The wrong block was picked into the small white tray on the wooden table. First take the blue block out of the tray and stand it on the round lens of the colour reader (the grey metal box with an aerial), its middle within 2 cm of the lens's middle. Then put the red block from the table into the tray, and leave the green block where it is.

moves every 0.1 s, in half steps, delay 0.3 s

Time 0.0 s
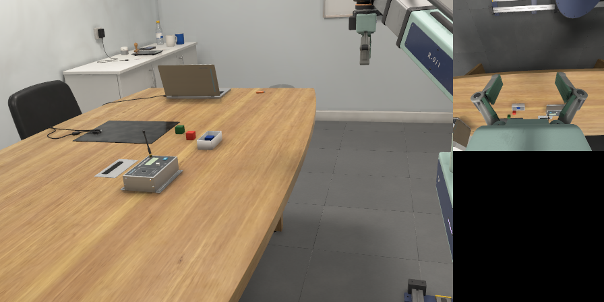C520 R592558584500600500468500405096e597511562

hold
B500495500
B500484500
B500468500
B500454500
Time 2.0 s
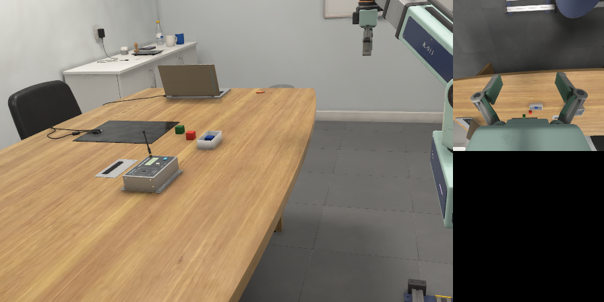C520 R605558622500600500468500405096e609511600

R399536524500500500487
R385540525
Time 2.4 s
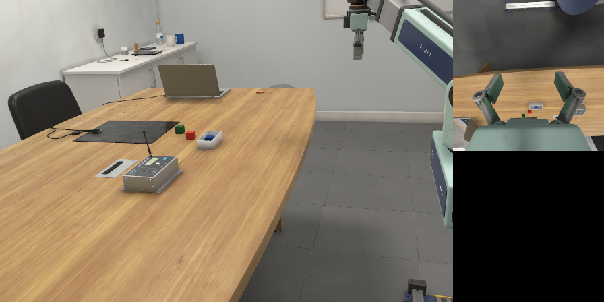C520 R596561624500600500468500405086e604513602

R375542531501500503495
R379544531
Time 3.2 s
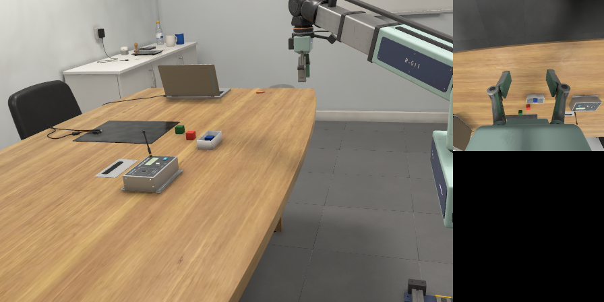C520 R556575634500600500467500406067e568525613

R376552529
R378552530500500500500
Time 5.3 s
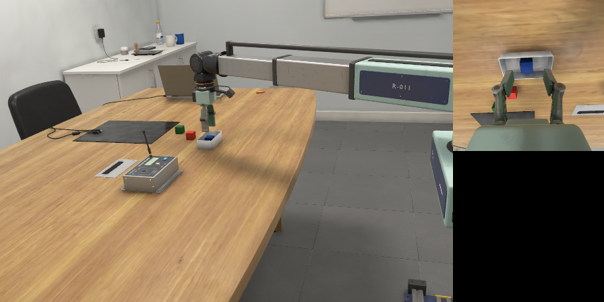C520 R473617652500600500467500406057e491561635

R498556508
R498554503
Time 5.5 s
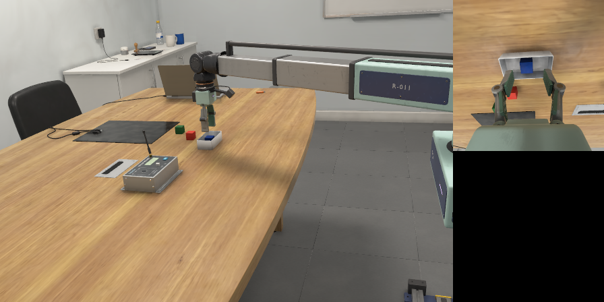C520 R473617652500600500466500406057e491561635

R500544500
R501532498
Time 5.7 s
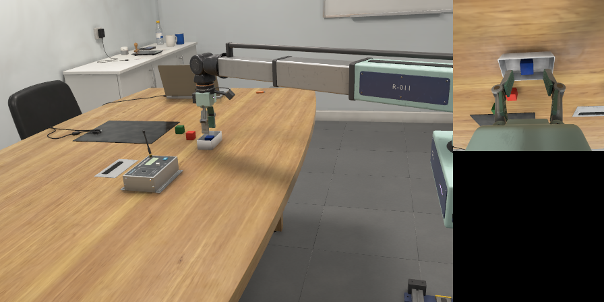C520 R473620653500600500467500406057e491563636

hold
hold
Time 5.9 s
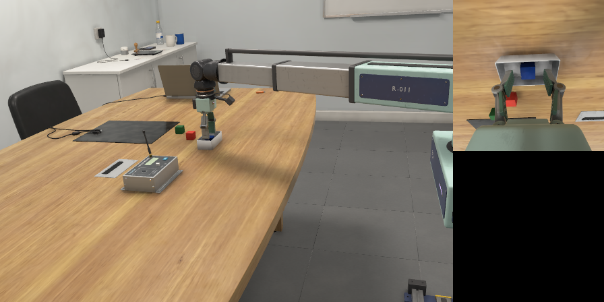C520 R473625654500600500467500405057e490568636

R500500500
R500500500500500500460
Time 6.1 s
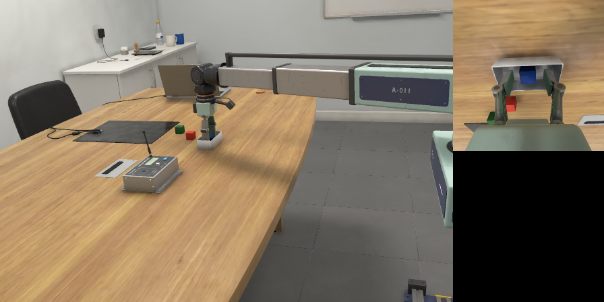C520 R473629653500600500467500405057e490571636

R500500500500500500460
R500500500500500500460
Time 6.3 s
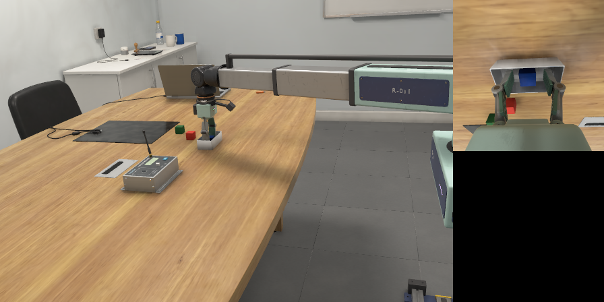C520 R473629653500600500467500405057e491571636

R500500500500500500460
R500500500500500500463
hold
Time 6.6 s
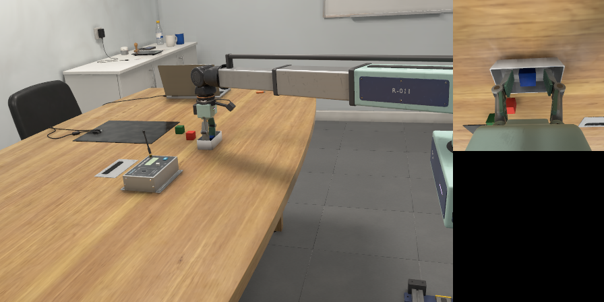C520 R473629653500600500467500405055e491571636

hold
hold
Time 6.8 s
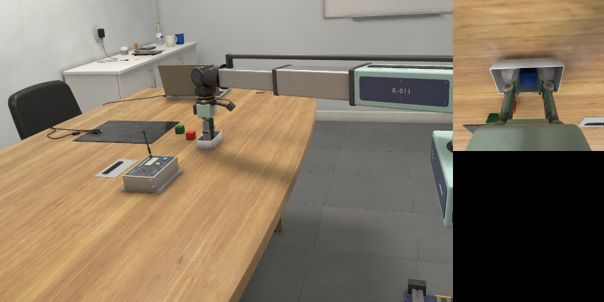C520 R473629653500600500467500405028e491571636

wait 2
R500478500
R500454500
R497424496
R491408488
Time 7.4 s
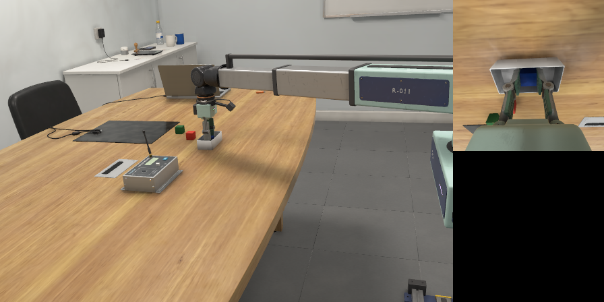C520 R473629653500600500467500405028e491571636

R477404464
R465410437
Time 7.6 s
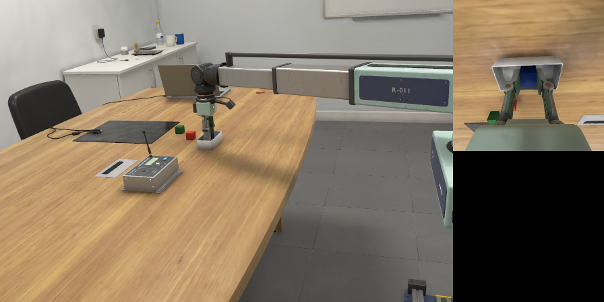C520 R473626653500600500467500405028e491569636

R451422411
R444432395
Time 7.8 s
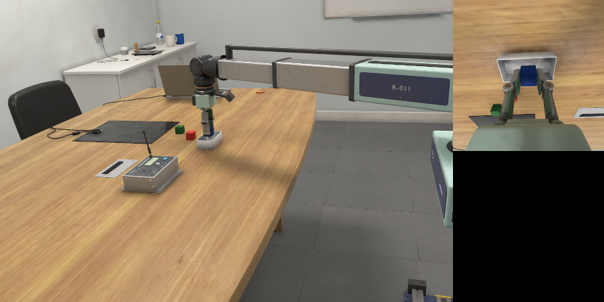C520 R473621653500600500467500405028e490562635

R443442390
R444450388
